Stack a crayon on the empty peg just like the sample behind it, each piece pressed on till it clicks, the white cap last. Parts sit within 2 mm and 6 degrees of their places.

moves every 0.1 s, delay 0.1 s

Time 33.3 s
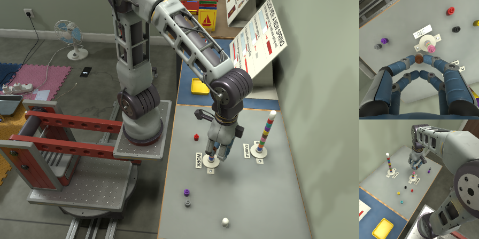C547 R529664368500600499550501587012t518486646i518515646m482507643r482493643e466569430

R502493517
R501500510
R501505504
hold
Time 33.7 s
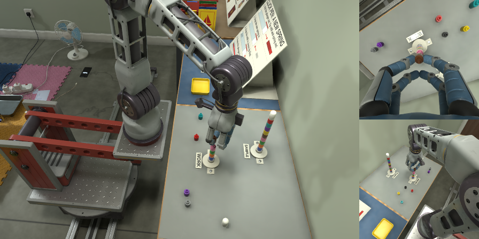C547 R530661375500600500550500587012t518486646i518515646m482507643r482493643e462568434

R500502499
hold
hold
hold
R500503500
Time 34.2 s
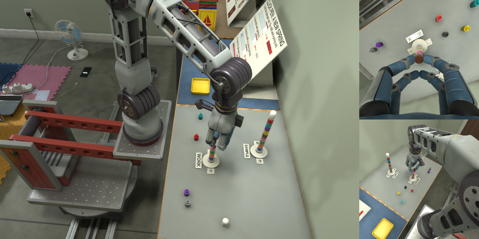C547 R530662375500600500550500587012t518486646i518515646m482507643r482493643e463568433

R501506500
R501508500
R500508500
R500508500
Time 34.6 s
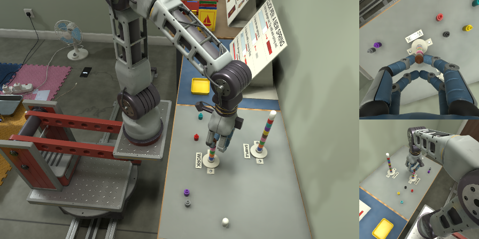C547 R530665375500600500550500587012t518486646i518515646m482507643r482493643e463569433

R500507501
R500506501
R500505500
R500504500
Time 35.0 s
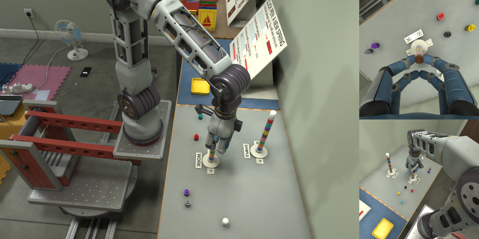C547 R530668375500600500550500587012t518487646i518515646m482507643r482493643e464569432

hold
R500503500
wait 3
Rt500504498i500494498m500498499r500502499
R499502500t500501500i500499500m500499500r500501500
Rt500499500i500501500m500501500r500499500
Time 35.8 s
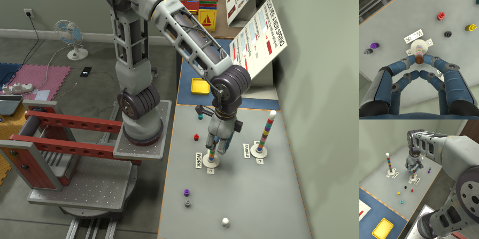C547 R530668375500600500550500587012t518486646i518515646m482507643r482493643e465569432

R500500500t500499500m500501500r500499500
R501495501t500499500m500501500r500499500
R501488501t500499500i500501500m500502500r500498500
R500479503t500495500i500505500m500506501r500494501
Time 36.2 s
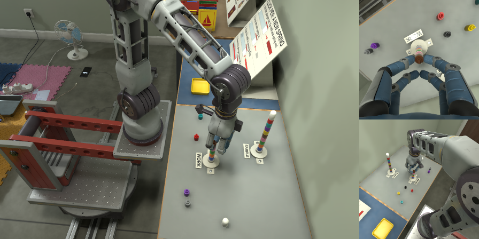C547 R530667375500600500550500587016t518484646i518517646m482508643r482492643e464569432

R501474507t500491500i500508500m500511502r500488502
R503481517t500493500i500506500m500512502r500488502
R505493529i500503500m500509502r500491502
R507507540m500506501r500495501
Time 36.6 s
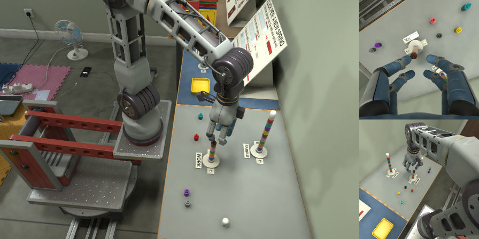C547 R531658380500600500550500587031t518476646i518523646m482519645r482481645e460568436

R508518546m500503501r500497501
R507524547
R507525546
R507525543m500501500
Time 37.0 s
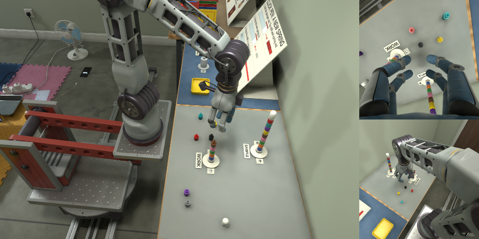C547 R534666400500600499550501587031t518476646i518523646m482523646r482477646e455569438

R506524538r500499500
R505523528
R503521519
R502516510
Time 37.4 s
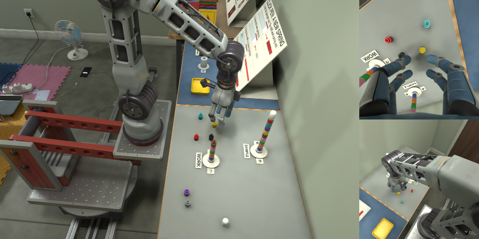C547 R537676415500600499550501587031t518476646i518523646m482523646r482477646e456568437

R500511503
R500506500
hold
hold
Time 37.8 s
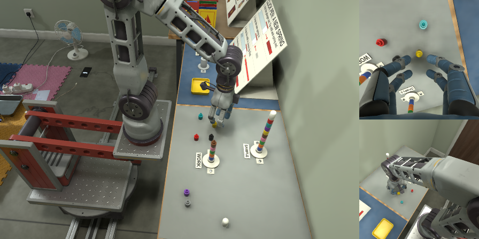C547 R537680416500600500550500587031t518476646i518523646m482523646r482476646e459568436

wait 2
R500503500
R500508500
R500514500
R501517500t500501500i500499500m500499500r500501500
